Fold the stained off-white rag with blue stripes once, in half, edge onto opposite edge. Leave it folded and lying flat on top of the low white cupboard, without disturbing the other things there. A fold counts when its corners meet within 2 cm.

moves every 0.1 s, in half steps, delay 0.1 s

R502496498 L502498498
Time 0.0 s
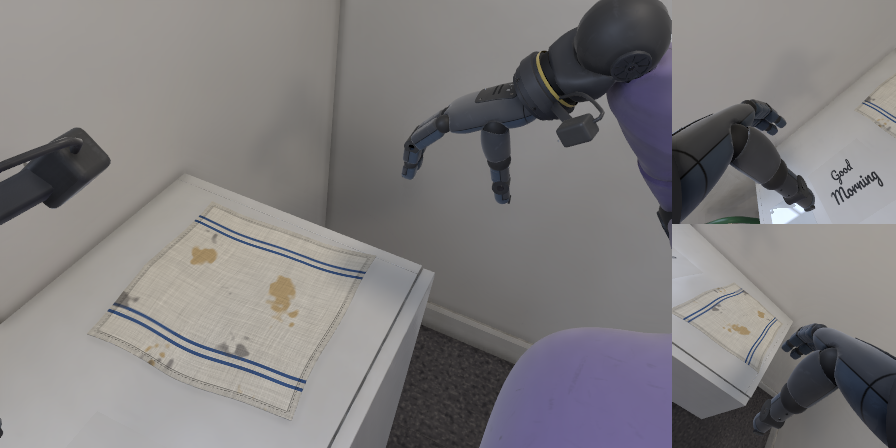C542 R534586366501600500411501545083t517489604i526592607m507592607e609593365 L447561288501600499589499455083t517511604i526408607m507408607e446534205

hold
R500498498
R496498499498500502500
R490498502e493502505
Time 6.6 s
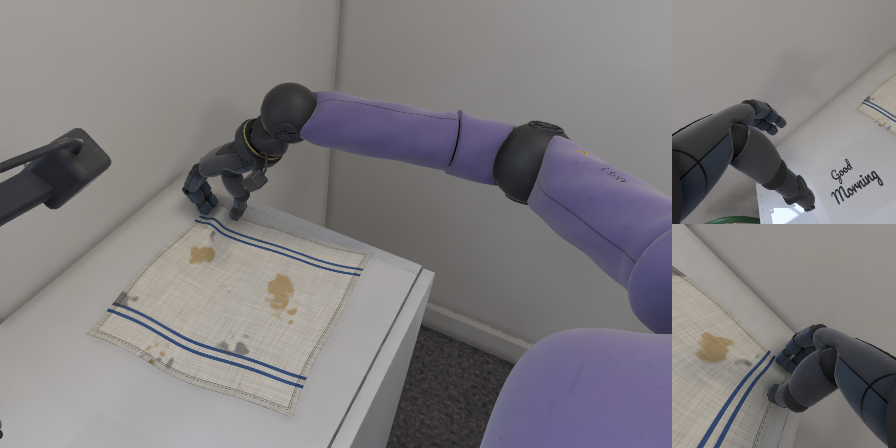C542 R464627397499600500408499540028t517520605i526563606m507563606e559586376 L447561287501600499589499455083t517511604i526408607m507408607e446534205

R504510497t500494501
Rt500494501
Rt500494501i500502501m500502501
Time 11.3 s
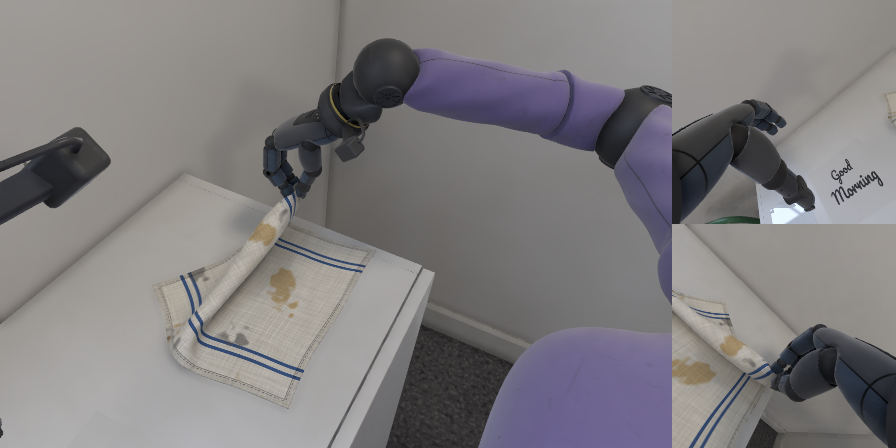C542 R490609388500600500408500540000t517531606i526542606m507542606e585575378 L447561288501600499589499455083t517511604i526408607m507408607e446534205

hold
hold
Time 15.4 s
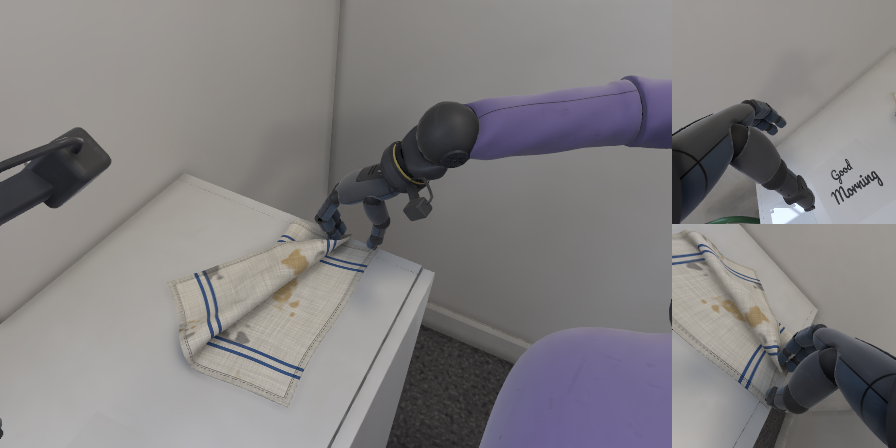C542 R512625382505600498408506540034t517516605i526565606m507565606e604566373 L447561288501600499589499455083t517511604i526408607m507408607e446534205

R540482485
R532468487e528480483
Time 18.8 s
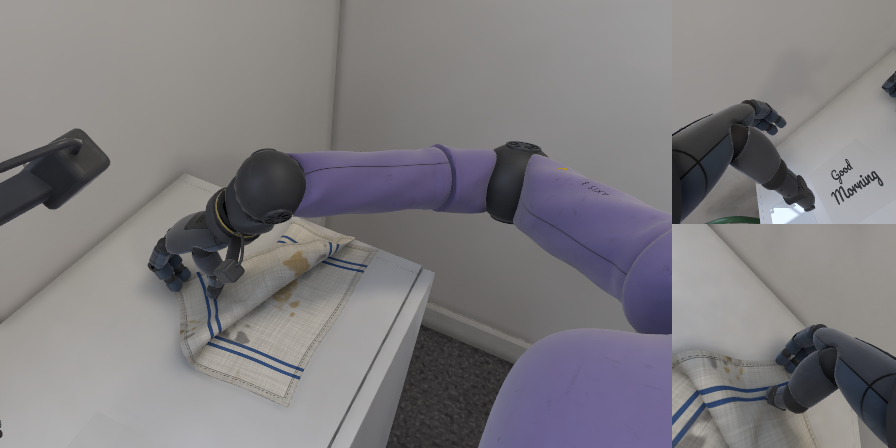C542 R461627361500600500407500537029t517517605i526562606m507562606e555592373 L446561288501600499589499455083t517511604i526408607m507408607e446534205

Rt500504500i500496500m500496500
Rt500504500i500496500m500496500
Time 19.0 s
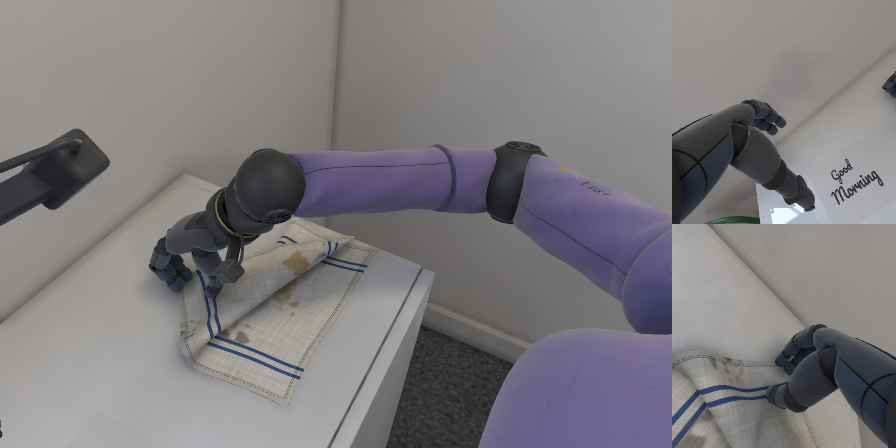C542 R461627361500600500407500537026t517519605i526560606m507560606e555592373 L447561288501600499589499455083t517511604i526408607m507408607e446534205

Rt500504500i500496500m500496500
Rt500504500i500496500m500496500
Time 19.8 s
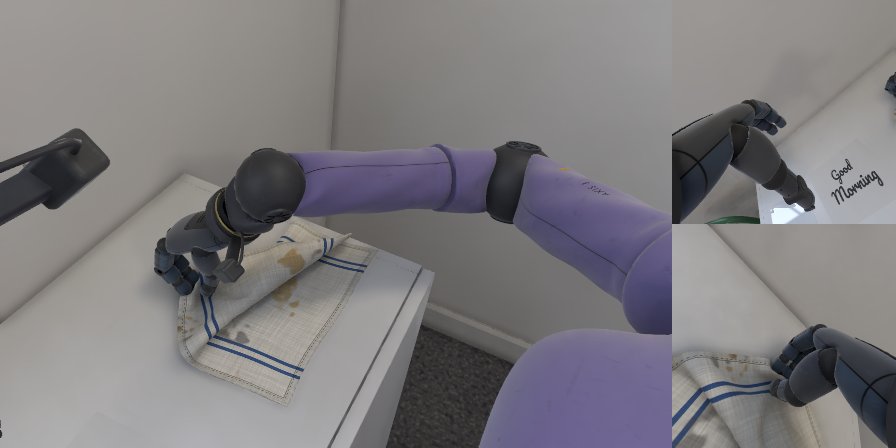C542 R461627361500600500407500537008t516526606i526550606m507550606e555592373 L447561288501600499589499455083t517511604i526408607m507408607e446534205

Rt500506500i500495500m500495500
Rt500506500i500495500m500495500
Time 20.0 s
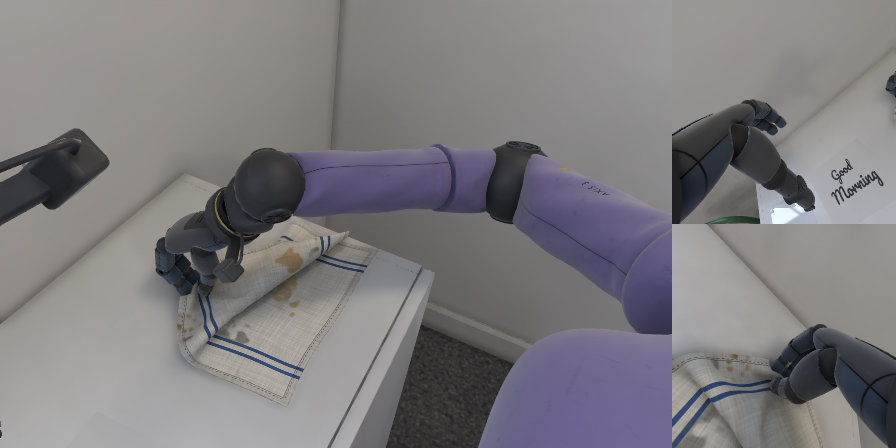C542 R461627361500600500407500537003t516529606i526547607m507547607e555592373 L446561288501600499589499455083t517511604i526408607m507408607e446534205

Rt501506500i500495500m500495500
Rt501506500i500495500m500495500
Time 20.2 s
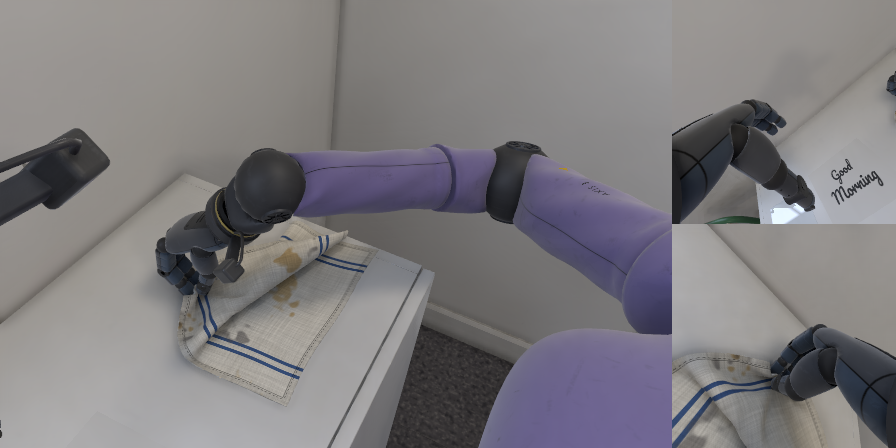C542 R461627361500600500407500537000t516531606i526544607m507544607e555592373 L447561288501600499589499455083t517511604i526408607m507408607e446534205

Rt501513496i500493497m500496498
Rt502523491i500486492m500491496
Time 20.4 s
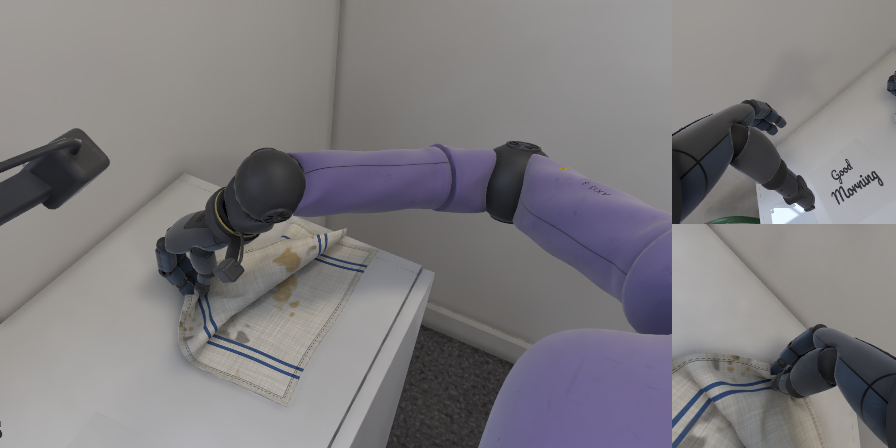C542 R461627361500600500407500537000t516531607i526544607m507544607e555592373 L447561288501600499589499455083t517511604i526408607m507408607e446534205

R506504497t504531485i500481488m500488494
R507490493m500488494
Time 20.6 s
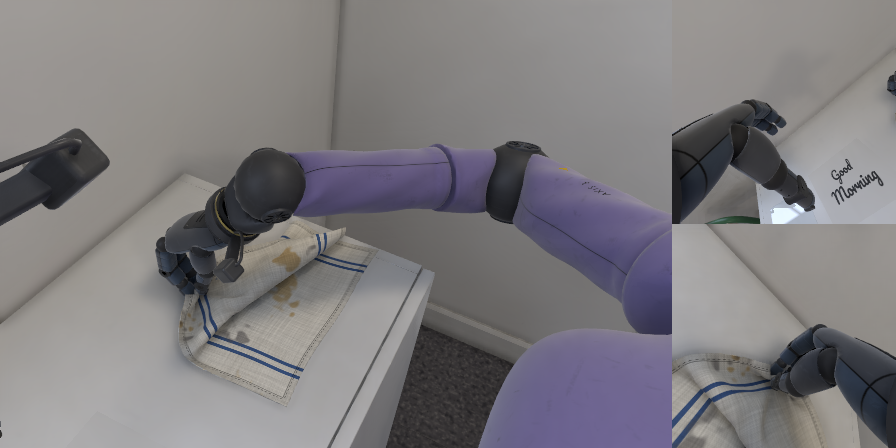C542 R461627361500600500407500537000t517532607i526543607m507543607e555592373 L447561288501600499589499455083t517511604i526408607m507408607e446534205

R511474490
R514458486500502500500
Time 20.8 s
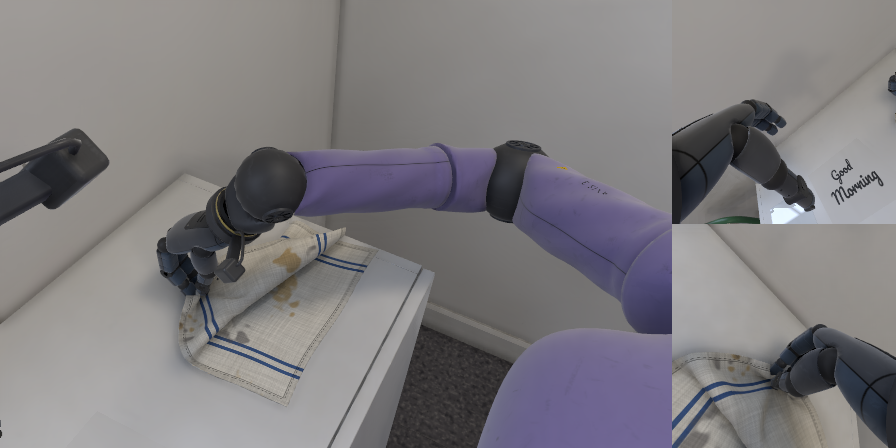C542 R461626360500600500407500537000t517532607i526543607m507543607e555592373 L446561288501600499589499455083t517511604i526408607m507408607e446534205

R519452481500504500500
R526450471500510500500
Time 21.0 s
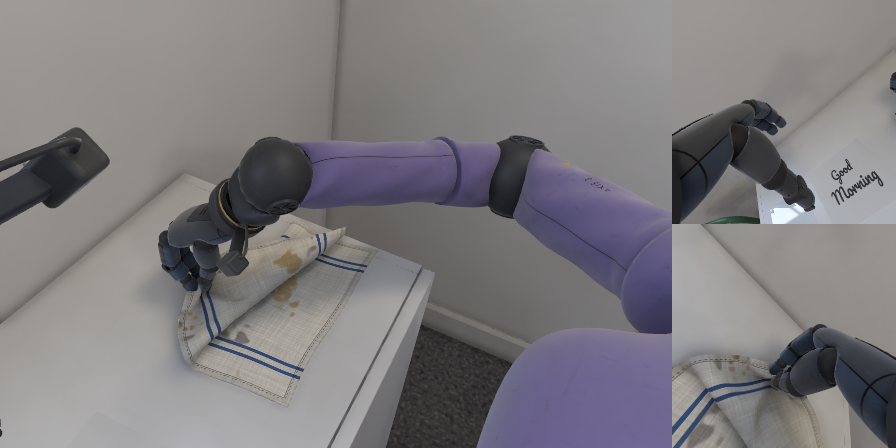C542 R463622359500600500407500538000t517532607i526543607m507543607e555590374 L447561288501600499589499455083t517511604i526408607m507408607e446534205

R533454464500518500500
R540464459500524500500
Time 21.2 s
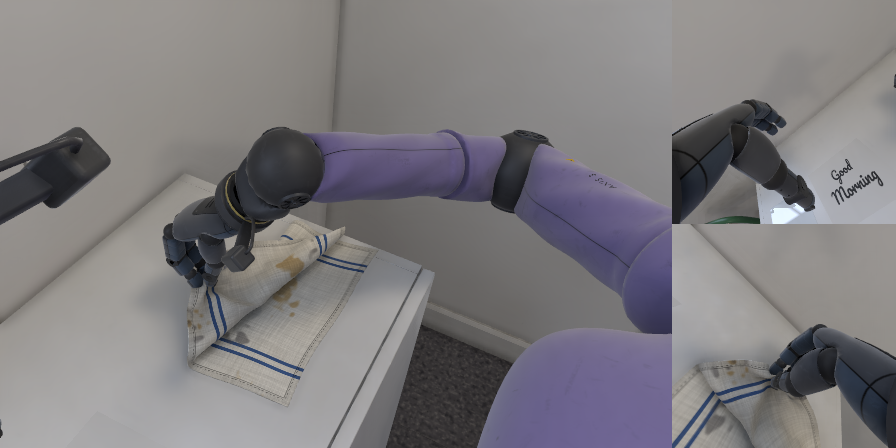C542 R466617355500600500409500542000t517532607i526543607m507543607e555589374 L447561288501600499589499455083t517511604i526408607m507408607e446534205

R540476459500526500500
R535486466500526500500e489496498
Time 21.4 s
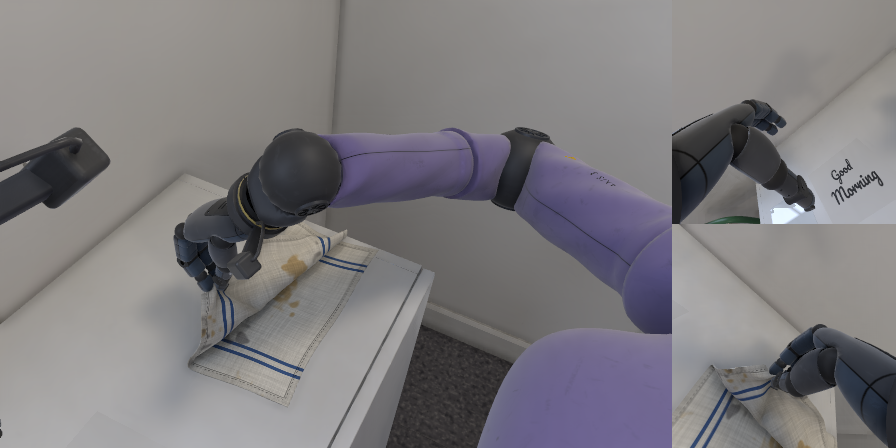C542 R470613351500600500414500551000t517532607i526543607m507543607e555588374 L447561288501600499589499455083t517511604i526408607m507408607e446534205

R528492473500520498500
R516496483502510498500
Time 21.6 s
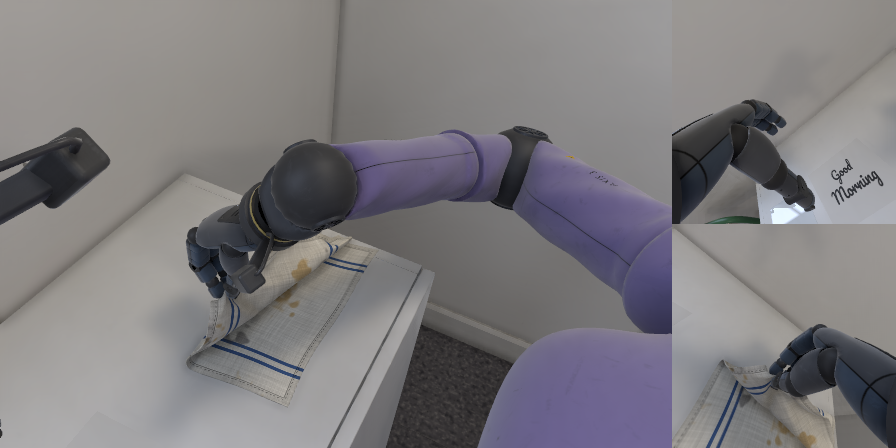C542 R474612348500600500419500559000t517532607i526543607m507543607e555588374 L447561288501600499589499455083t517511604i526408607m507408607e446534205

hold
R502498498500502500500
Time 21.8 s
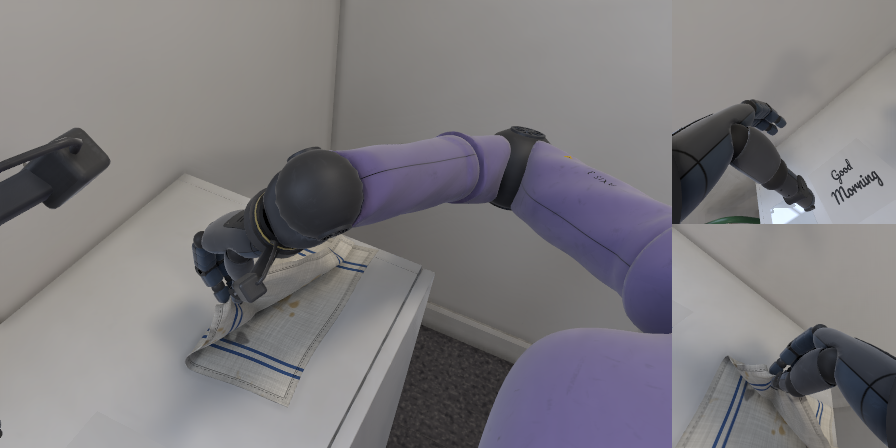C542 R475612347500600501421500561000t517532607i526543607m507543607e554588374 L447561288501600499589499455083t517511604i526408607m507408607e446534205

hold
hold
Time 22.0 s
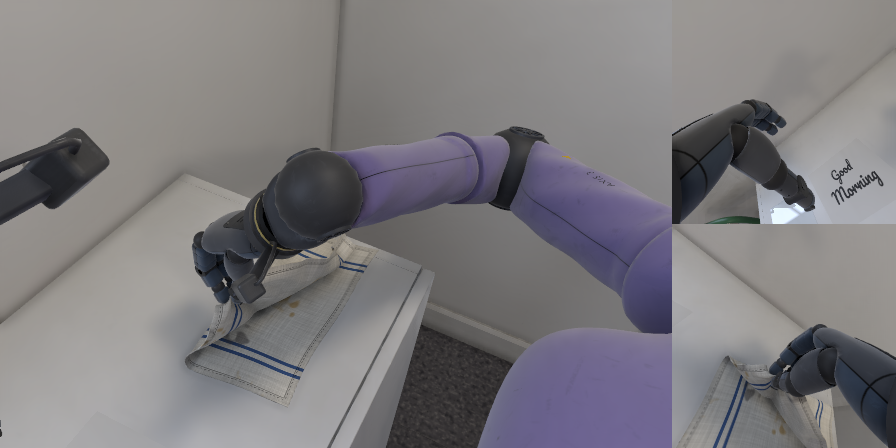C542 R475612347500600500421500561000t517532607i526543607m507543607e554588374 L446561288501600499589499455083t517511604i526408607m507408607e446534205

hold
hold
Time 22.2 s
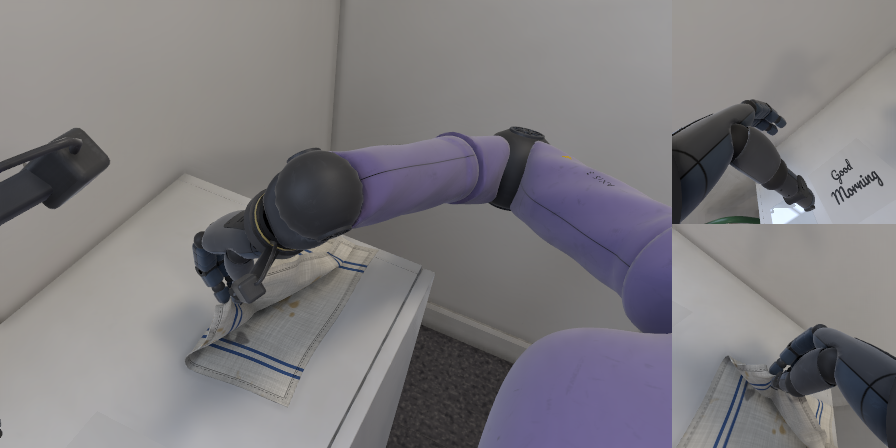C542 R475612347500600500421500561000t517532607i526543607m507543607e554588374 L447561288501600499589499455083t517511604i526408607m507408607e446534205

hold
hold
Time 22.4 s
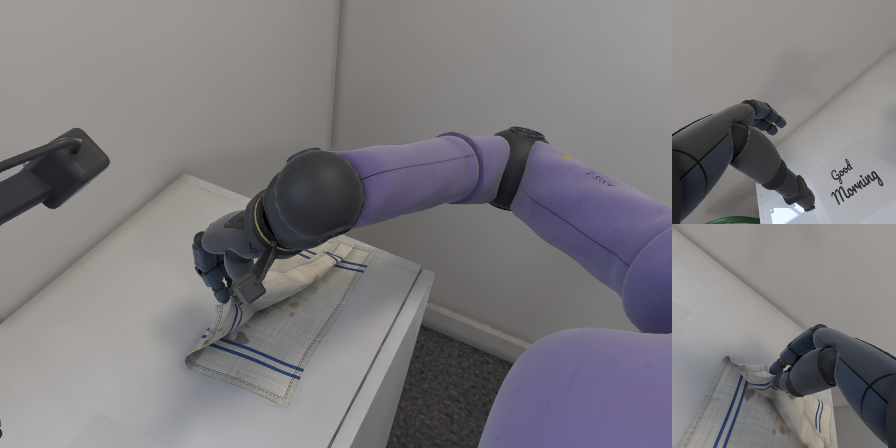C542 R475612347500600500421500561000t517532607i526543607m507543607e554588374 L446561288501600499589499455083t517511604i526408607m507408607e446534205

hold
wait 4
R514510486498508498500
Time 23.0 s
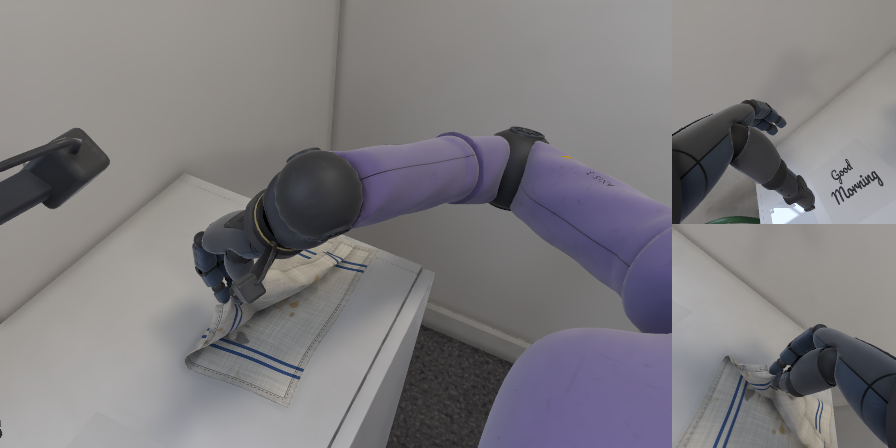C542 R475612347500600500421500561000t517532607i526543607m507543607e554588374 L446561288501600499589499455083t517511604i526408607m507408607e446534205

R526524473495518495500
R531534467495520495500
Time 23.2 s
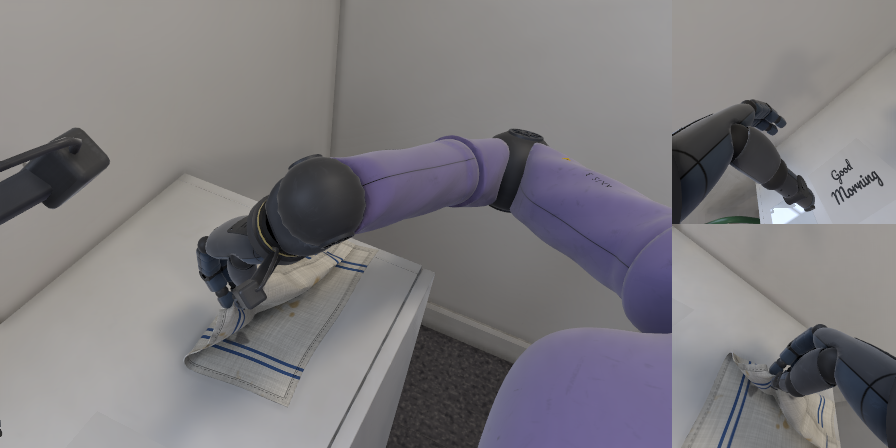C542 R477614345501600499424502565000t517532607i526543607m507543607e554588374 L447561288501600499589499455083t517511604i526408607m507408607e446534205

R527538469497518494500
R520538474497512496500
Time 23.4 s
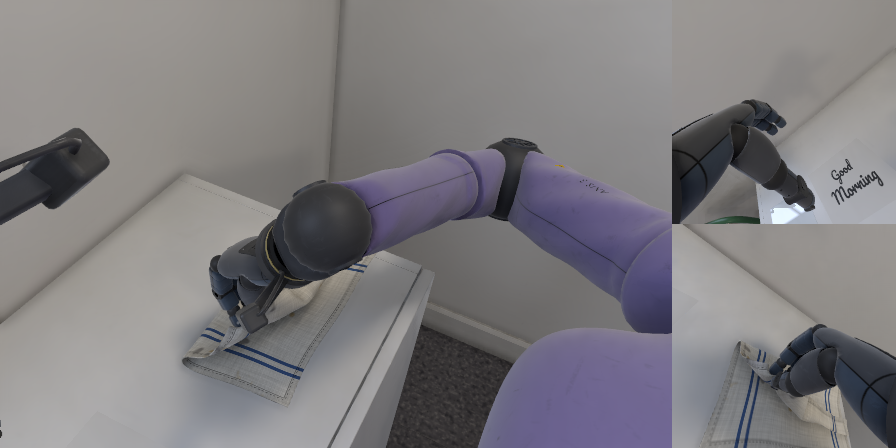C542 R480619341503600497429504570000t517532607i526543607m507543607e553591373 L446561288501600499589499455083t517511604i526408607m507408607e446534205

R511530482
R507516491
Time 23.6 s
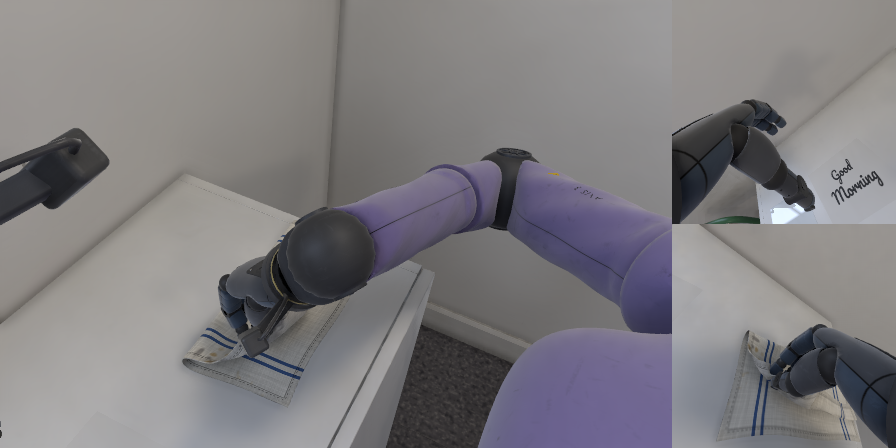C542 R482623339504600496431506573000t517532607i526543607m507543607e553593372 L446561288501600499589499455083t517511604i526408607m507408607e446534205

R501504496
hold
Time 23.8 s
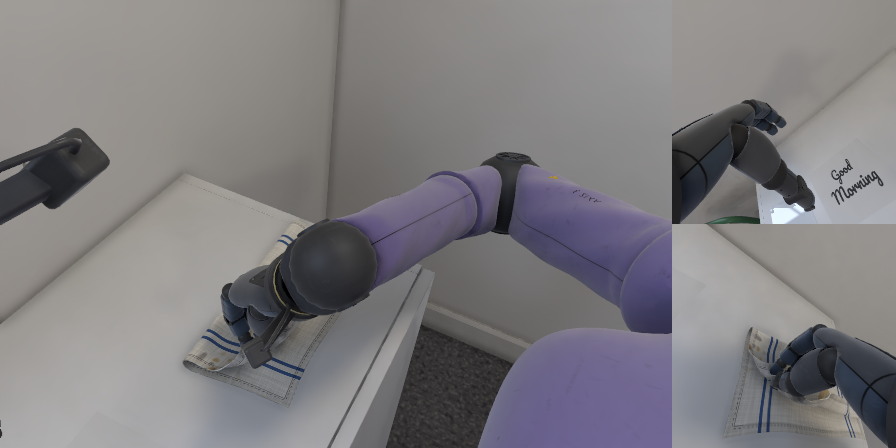C542 R482624339504600496431506573000t517532607i526543607m507543607e553595372 L446561288501600499589499455083t517511604i526408607m507408607e446534205

hold
hold
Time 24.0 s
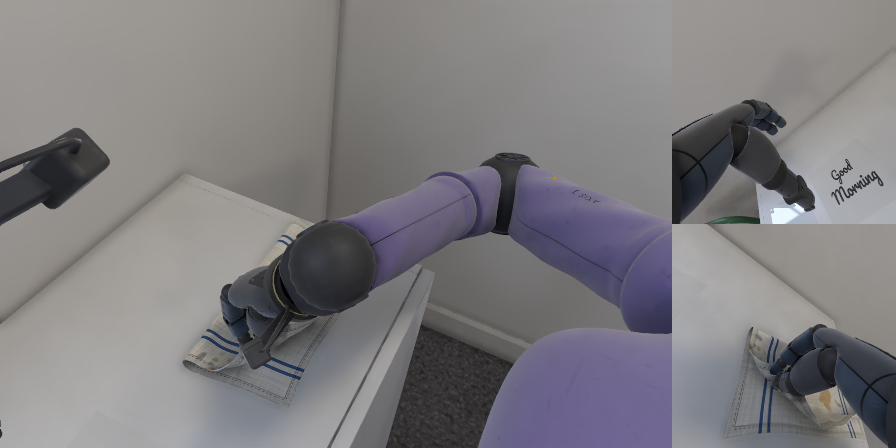C542 R482624339504600496431506573000t517532607i526543607m507543607e553595372 L446561288501600499589499455083t517511604i526408607m507408607e446534205

hold
hold
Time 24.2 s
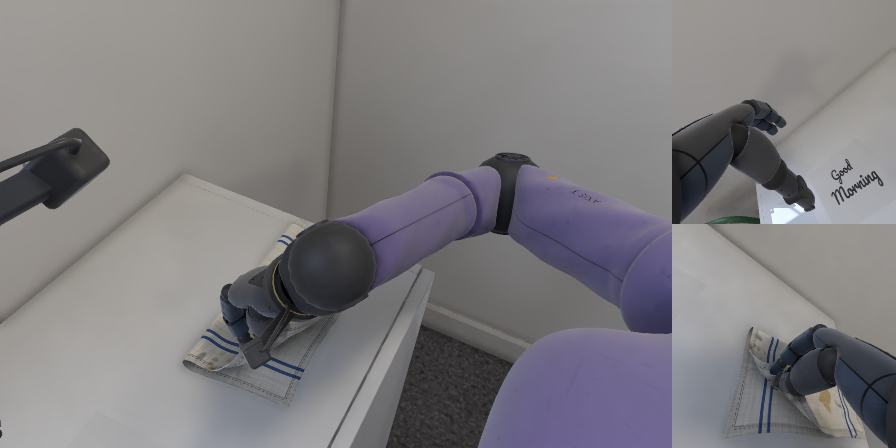C542 R482624339504600496431506573000t517532607i526543607m507543607e553595372 L446561288501600499589499455083t517511604i526408607m507408607e446534205

hold
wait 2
R505498491t503528487i500483489m500490494
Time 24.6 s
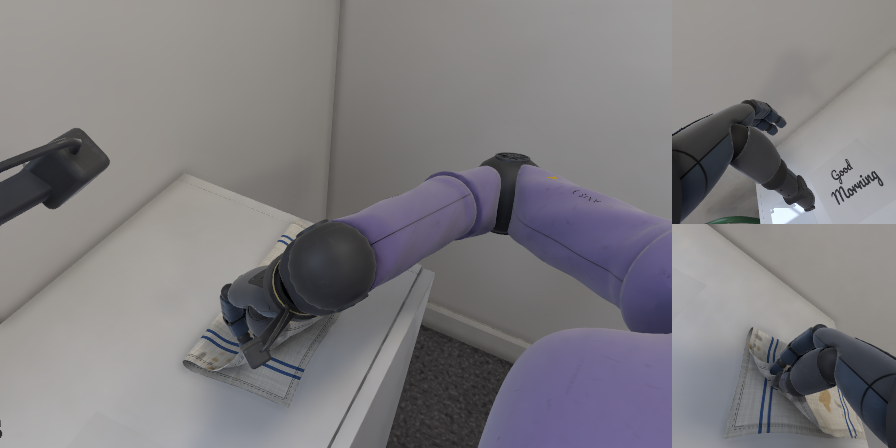C542 R482624339504600496431506572000t517532607i526543607m507543607e553595372 L446561288501600499589499455083t517511604i526408607m507408607e446534205

R509498480t501514493i500495495m500500497
R513498469t500494499i500510499m500511500
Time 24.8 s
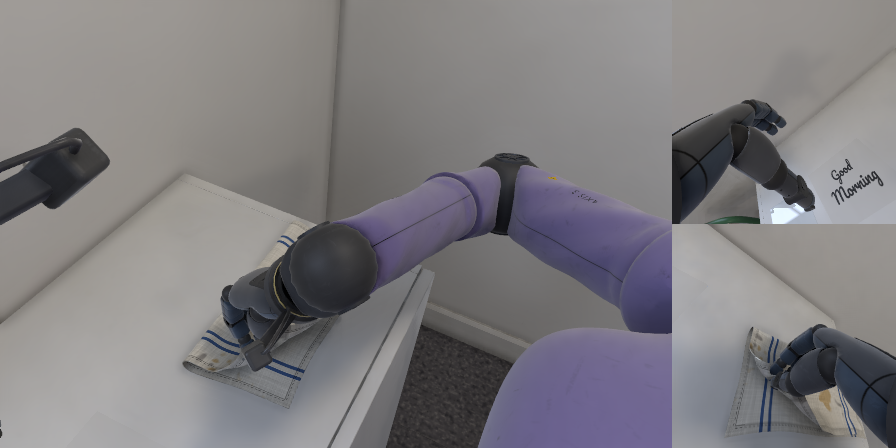C542 R483624337504600496431506573000t517532607i526543607m507543607e553595371 L446561288501600499589499455083t517511604i526408607m507408607e446534205

R518496461t500487499i500515499m500519499e481504493
R519496454t500482500i500519500m500518500e475496494
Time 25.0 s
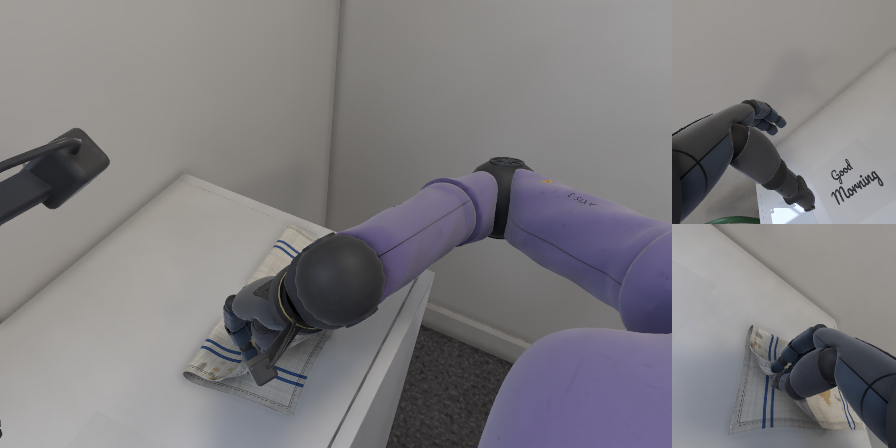C542 R484625334504600496431506572000t517532605i526548606m507548606e551596371 L446561288501600499589499455083t517511604i526408607m507408607e446534205

R519496452t500487500i500512500e471490495
R517488457t500494500i500505500m500505500e469484495
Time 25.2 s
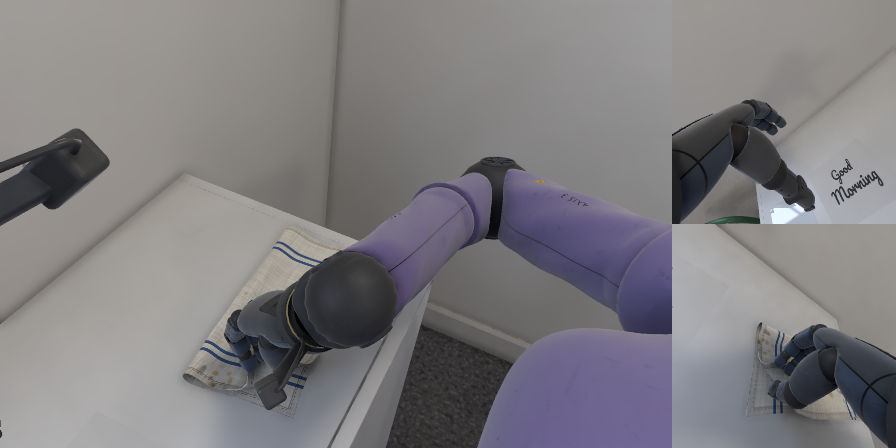C542 R486624329504600496431506573025t517520606i526561606m507561606e549595370 L446561288501600499589499455083t517511604i526408607m507408607e446534205

R514478463e469474497
R506462487502502500500e477454506
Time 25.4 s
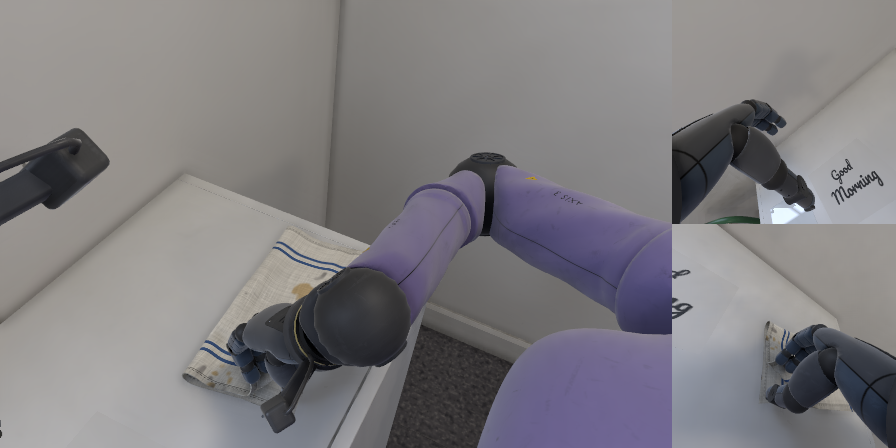C542 R488623325504600496431506572030t517517605i526563606m507563606e546594370 L446561288501600499589499455083t517511604i526408607m507408607e446534205

R496452515502504502500e492436515
R483466545505506503500e516432524
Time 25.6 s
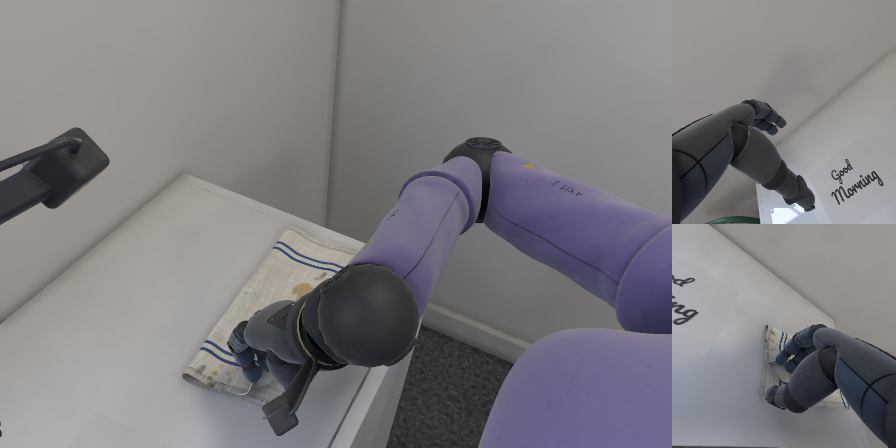C542 R488619324504600497432505573031t517517606i526563606m507563606e543589370 L446561288501600499589499455083t517511604i526408607m507408607e446534205

R474488567505510503500e530448521
R474498565505510503500e529474516
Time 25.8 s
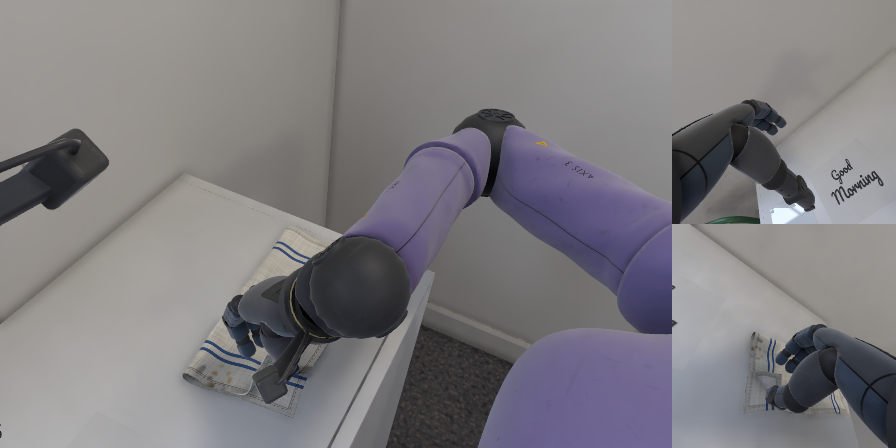C542 R485616330502600499434503575031t517517606i526563606m507563606e544582373 L446561288501600499589499455083t517511604i526408607m507408607e446534205

R481500548503508504500
R492500524
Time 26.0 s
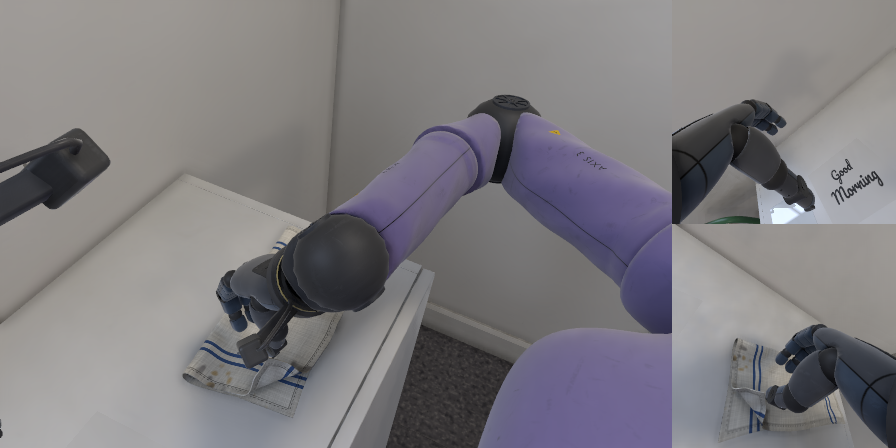C542 R483616337501600500437501578031t517517606i526563606m507563606e547578374 L446561288501600499589499455083t517511604i526408607m507408607e446534205

R499498506
hold
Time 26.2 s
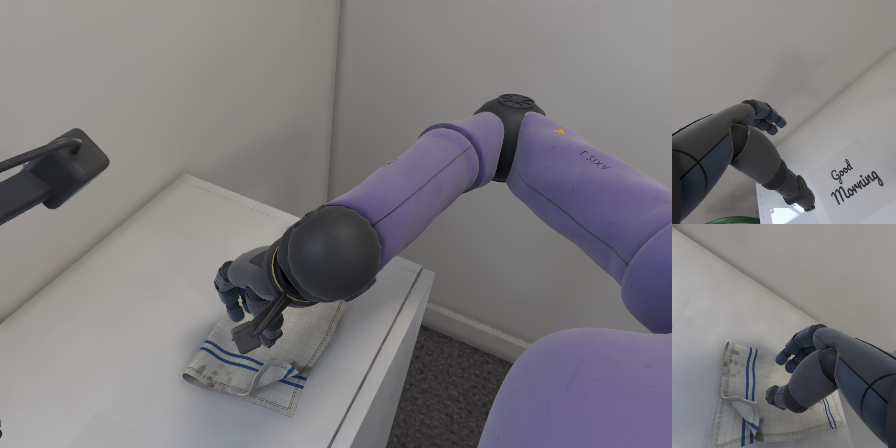C542 R482617339501600500438501578031t517517606i526563606m507563606e549578375 L446561288501600499589499455083t517511604i526408607m507408607e446534205

hold
R500502500498510498500t500505500i500495500m500495500
R500508502495520497500
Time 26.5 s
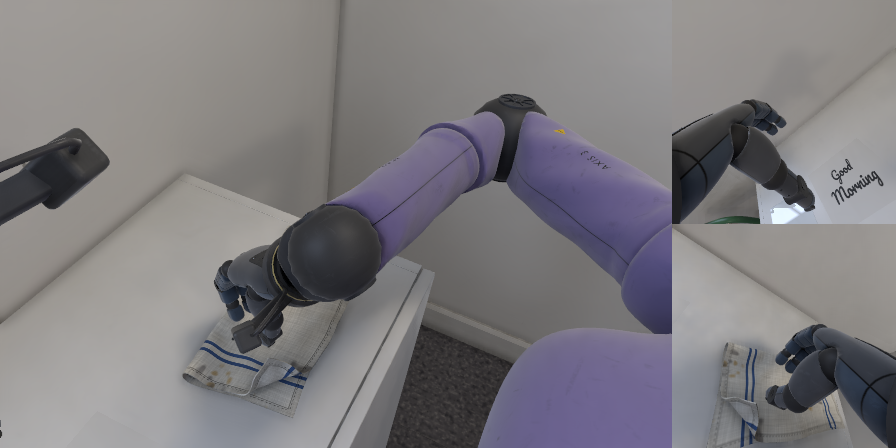C542 R482617339500600500438501578031t517517606i526563606m507563606e549578375 L446561288501600499589499455083t517511604i526408607m507408607e446534205

R500516502493526495500t500505500i500495500m500495500
R500520502493528495500t500504500i500496500m500496500e483502495
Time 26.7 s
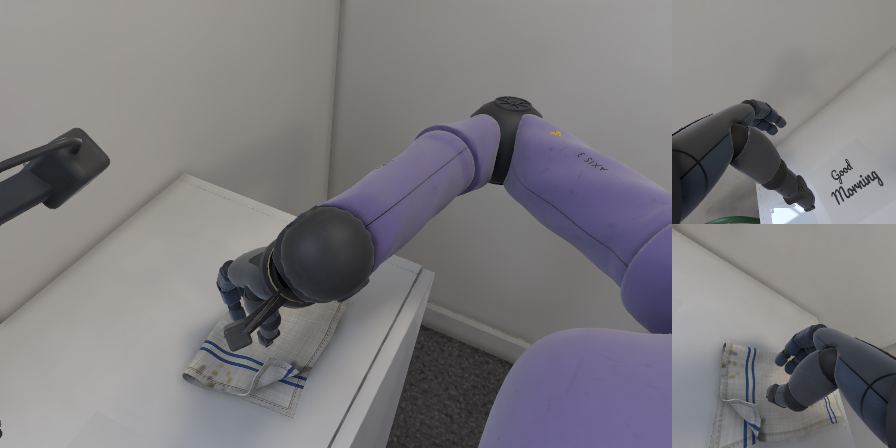C542 R482618340502600498444503583024t517520606i526560606m507560606e548579374 L446561288501600499589499455083t517511604i526408607m507408607e446534205

R500524502495518497500t500506499i500496499m500498500e487492496
R502526500t500502500i500499500e496498499
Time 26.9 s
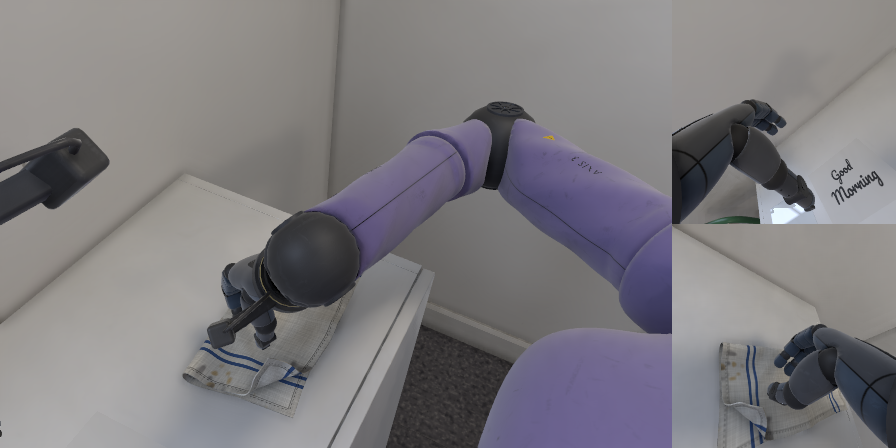C542 R482620340503600495453506588020t517522606i526557606m507557606e546580374 L446561288501600499589499455083t517511604i526408607m507408607e446534205

R502528500t500506499i500495499m500498500
R502526500t500498500i500501500m500501500
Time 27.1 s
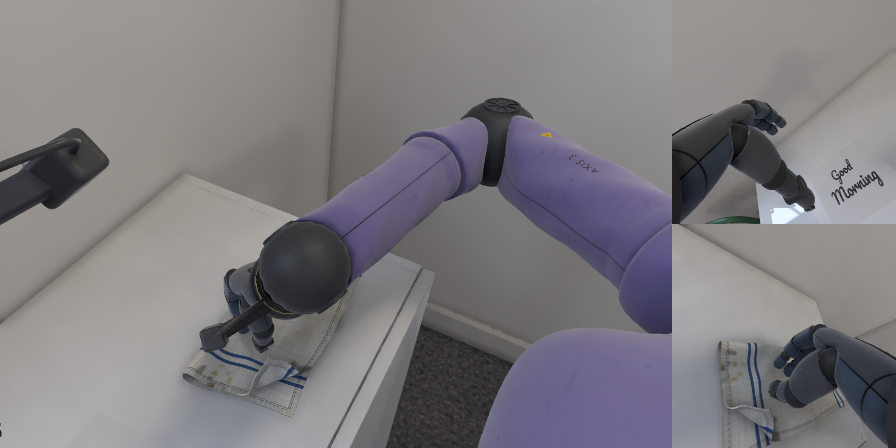C542 R482623340504600494456507589015t517525605i526556606m507556606e546579374 L446561288501600499589499455083t517511604i526408607m507408607e446534205

R502514498t500499500i500500501m500500501
R502502498
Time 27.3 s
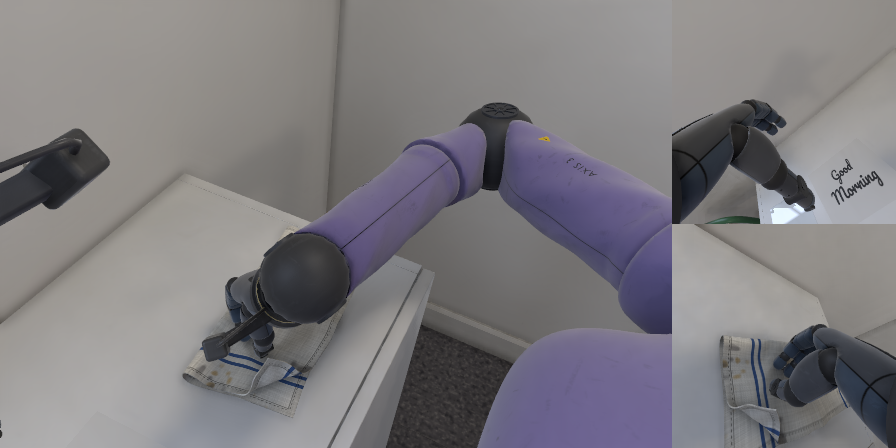C542 R482627341504600494455507589012t517527605i526555606m507555606e546580374 L446561288501600499589499455083t517511604i526408607m507408607e446534205

hold
Ri500501500m500501500
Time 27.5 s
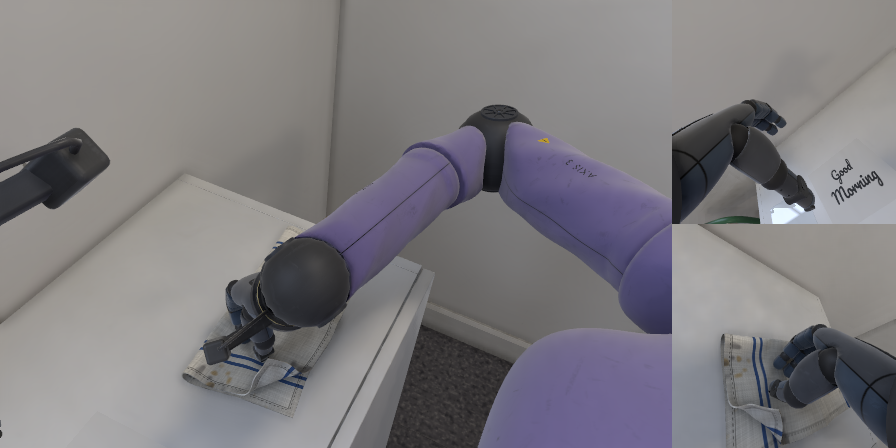C542 R482627340503600494455507589015t517525605i526555607m507555607e546581373 L447561288501600499589499455083t517511604i526408607m507408607e446534205

hold
R503500495t500494501i500508500m500508500
R509498482504500501500t500482500i500522499m500521499
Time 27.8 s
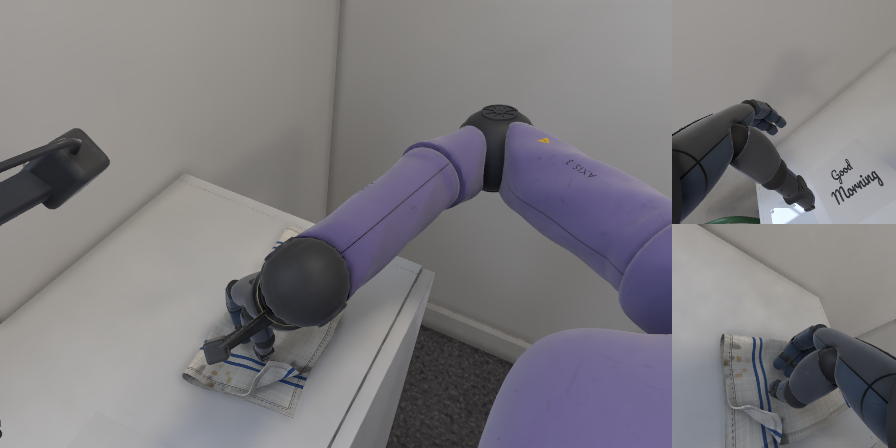C542 R482627341503600494455507589015t517525605i526555606m507555606e546581373 L446561288501600499589499455083t517511604i526408607m507408607e446534205

R515498469507500503500t500471500i500534498m500534498
R519500465507500503500t500472499i500542494m500535497e478498491
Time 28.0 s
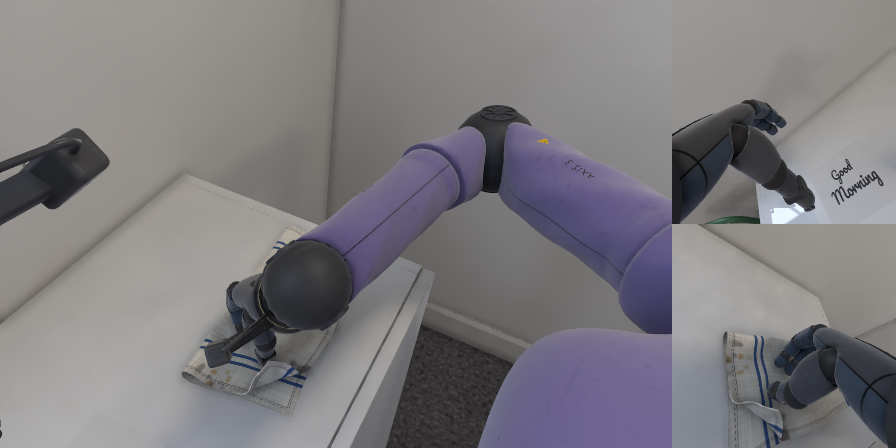C542 R483627339503600495455506589028t517519606i526562606m507562606e545581373 L446561288501600499589499455083t517511604i526408607m507408607e446534205

R517498467i500535493m500532494e479484493
R511496478t500490498i500520495m500517496e483482497
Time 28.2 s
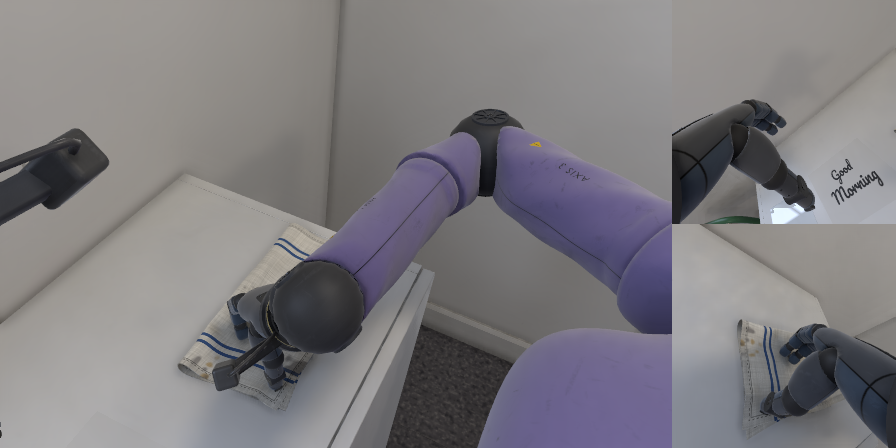C542 R484627335502600498455503589071t517500606i526586605m507586605e543581372 L446561288501600499589499455083t517511604i526408607m507408607e446534205

R506498489i500498502m500497502e489488498
Ri500489505m500488505e496494499
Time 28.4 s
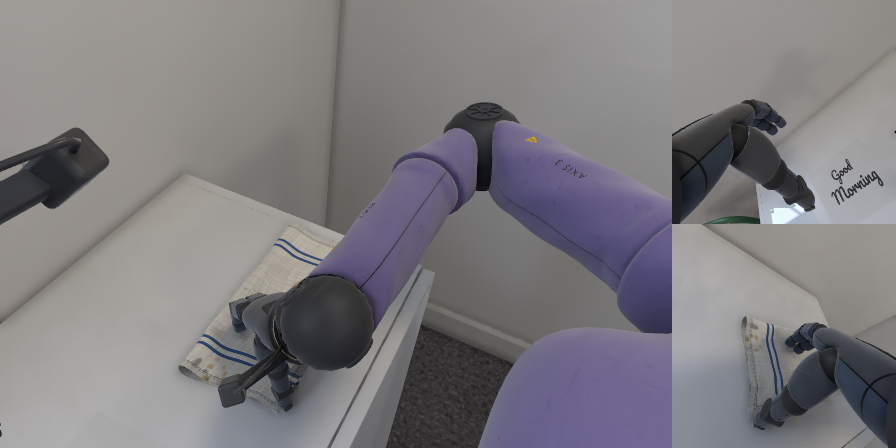C542 R486627333502600498455502589083t517492605i526604601m507604601e541579372 L446561288501600499589499455083t517511604i526408607m507408607e446534205

R502496498i500488505
hold
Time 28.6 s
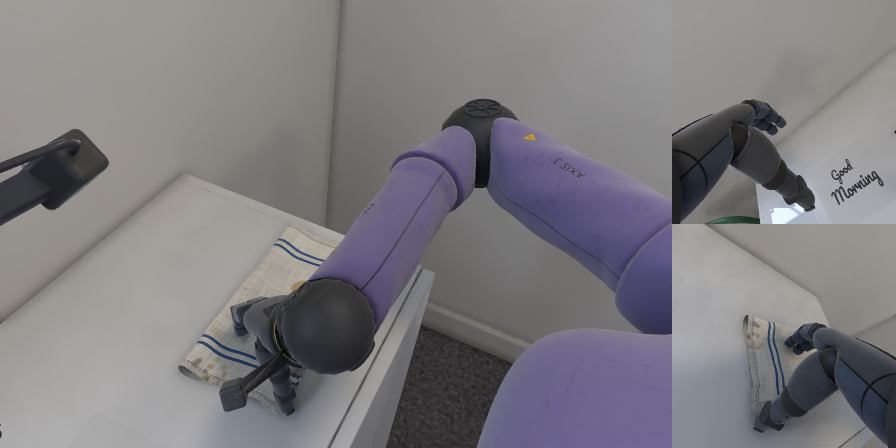C542 R486627333502600498455503589083t517490604i526598604m507598604e541578372 L446561288501600499589499455083t517511604i526408607m507408607e446534205

Rm500497501
hold
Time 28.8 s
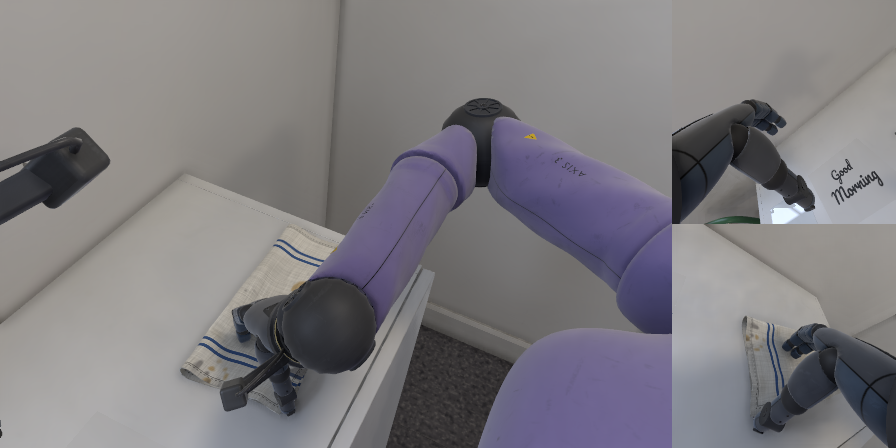C542 R486627333502600498455503589083t517490604i526592606m507592606e541578372 L447561288501600499589499455083t517511604i526408607m507408607e446534205

hold
Ri500499500
Rm500499500
Ri500499500
Ri500499500
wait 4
Rm500501500
hold
R500490500
